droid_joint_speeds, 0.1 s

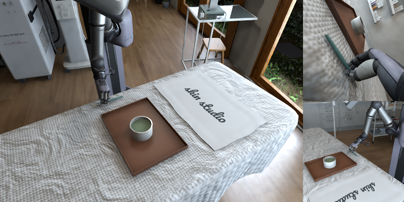R joints 155 23 -56 138 -25 43 -3, 291 -465 16, 4 -29 -96, 86 -47 18, 8, tips 12 26 104, 18 46 105, 3 47 105, -11 44 103. Torso joints 581. Camera 905 -1013 727, -38 64 -67, 86 51 0

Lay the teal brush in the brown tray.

[0.05, -0.30, -0.10, 0.06, -0.22, -0.13, 0.33, 1.00, 0.002, 0.010, -0.002, 0.001, -0.020, -0.009, -0.001, -0.013, 0.001, 0.000, 0.000, 0.000, -0.003]
